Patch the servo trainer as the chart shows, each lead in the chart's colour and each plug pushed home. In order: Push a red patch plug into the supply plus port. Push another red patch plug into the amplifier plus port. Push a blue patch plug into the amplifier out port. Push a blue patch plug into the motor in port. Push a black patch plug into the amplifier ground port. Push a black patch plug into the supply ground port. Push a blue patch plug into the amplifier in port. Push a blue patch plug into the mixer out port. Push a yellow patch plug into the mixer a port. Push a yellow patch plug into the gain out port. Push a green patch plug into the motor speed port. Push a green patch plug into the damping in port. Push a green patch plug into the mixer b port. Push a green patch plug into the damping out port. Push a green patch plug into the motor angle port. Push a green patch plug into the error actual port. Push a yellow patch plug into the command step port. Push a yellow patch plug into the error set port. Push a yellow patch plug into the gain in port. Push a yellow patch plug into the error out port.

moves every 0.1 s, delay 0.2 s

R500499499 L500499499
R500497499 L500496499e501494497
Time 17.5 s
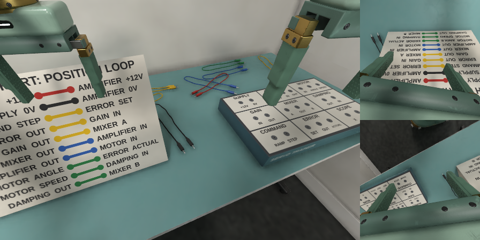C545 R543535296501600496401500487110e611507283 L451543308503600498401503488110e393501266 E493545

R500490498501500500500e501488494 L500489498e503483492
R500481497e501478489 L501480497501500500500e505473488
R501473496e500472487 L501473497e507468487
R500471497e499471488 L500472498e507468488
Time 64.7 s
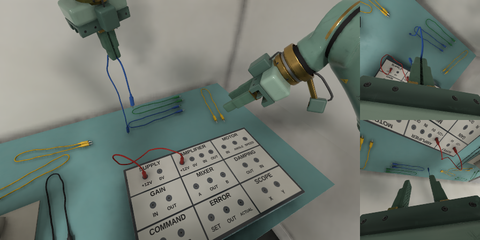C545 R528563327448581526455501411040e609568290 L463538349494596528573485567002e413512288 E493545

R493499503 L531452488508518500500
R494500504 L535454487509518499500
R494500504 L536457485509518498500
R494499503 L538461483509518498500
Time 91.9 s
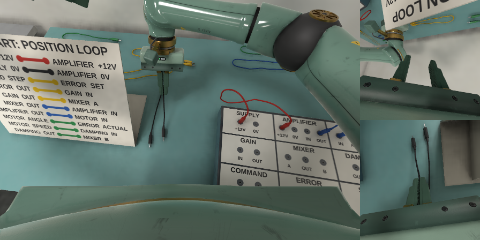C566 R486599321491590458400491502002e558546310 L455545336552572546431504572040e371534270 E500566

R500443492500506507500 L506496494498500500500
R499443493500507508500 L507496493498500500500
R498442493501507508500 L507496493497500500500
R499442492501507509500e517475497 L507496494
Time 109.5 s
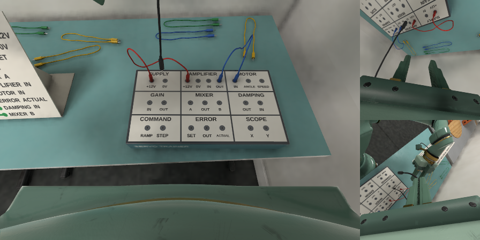C566 R488485310429570492433437539002e582493296 L467539324552578536429515569040e377526279 E500566

R499499498503501502500 L505509493501510502500
R498500498504501503500 L509514490502514502500
R498501499505501504500 L511517488502517502500
R498501499505501504500 L512519487502518502500
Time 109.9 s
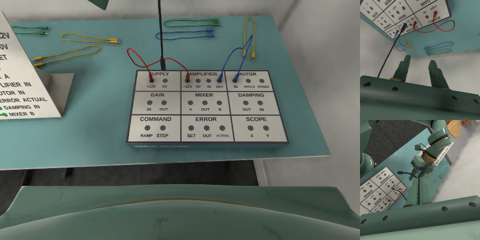C566 R488485310428569494434435538002e583494296 L468542323553578532435513575040e377529280 E500566

R498500499504502504500 L512519486502519502500
R498500498504502504500 L512518485503519502500
R498500499505501504500 L511517486503518502500
R499500499505501504500 L512515489503516502500
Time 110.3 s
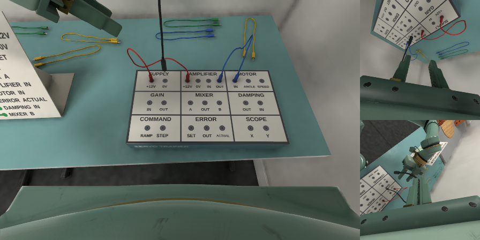C566 R487485310424565500439429535002e585496296 L473550317558579520457509590040e378534281 E500566

R498500499504501503500 L515513492503515502500
R498500499503501502500 L516508495502512501500
R499500499502500502500 L514504498502508500500
L509501500501504500500
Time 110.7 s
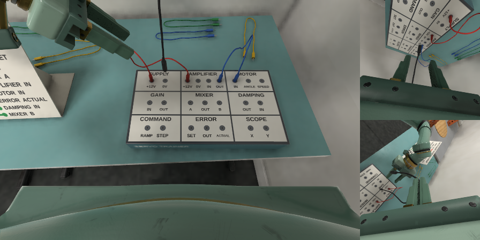C566 R486485310421561505443424531002e587497296 L479556313559580510479504598040e382538285 E500566

hold
hold
hold
hold
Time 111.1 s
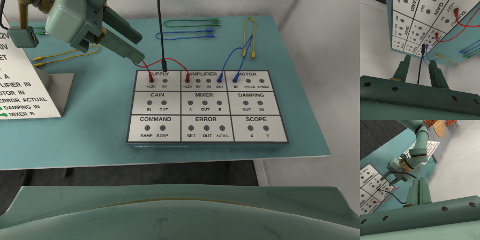C566 R486485310420560506444422530002e587498296 L482556313560580507484503599040e384539287 E500566

hold
hold
L506514503
L512528506500500499500
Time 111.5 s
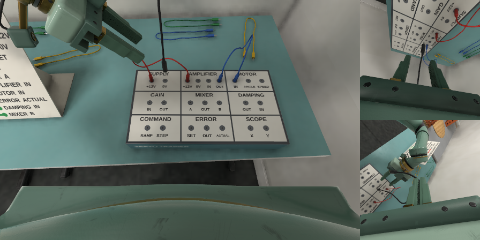C566 R486485310420560506444423530002e587498296 L482556313560580507484503599040e384539287 E500566

L518534508
L521532508501500499500
L520522505
L516512503
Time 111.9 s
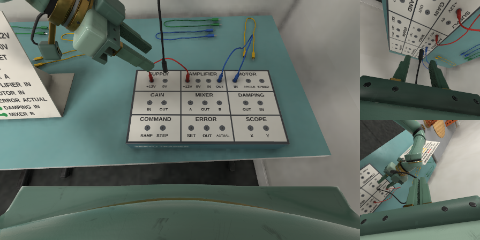C566 R486485310420560506444423530002e587498296 L488567316560579507485503599040e388547290 E500566

L509504501
hold
hold
hold
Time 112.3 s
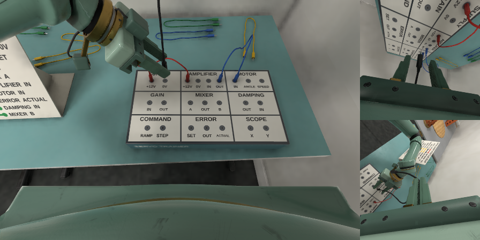C566 R486485310420560506444423530002e587498296 L493572317561579508484502599040e392550293 E500566

hold
L500500500
L501500500
hold
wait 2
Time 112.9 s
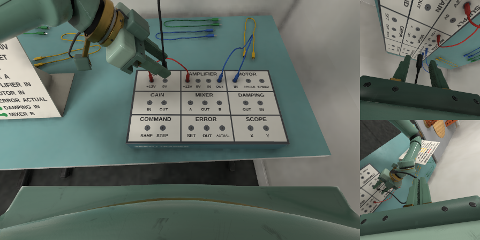C566 R486485310420560506444423530002e587498296 L493572317561579508484502599040e392550293 E500566

L500499499500500500460
hold
hold
L500500500
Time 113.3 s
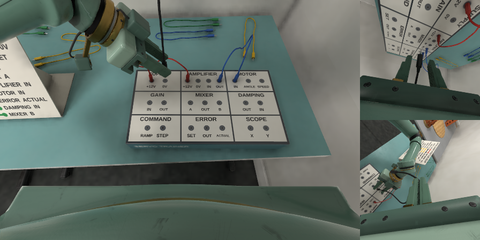C566 R486485310420560506444423530002e587498296 L493572317561579508484502599011e392550293 E500566

hold
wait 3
R504505511499504499500 L504499503500497500500
R510512523497508498500 L509499507500493500500
R517517534495511498500 L514500511500489500500
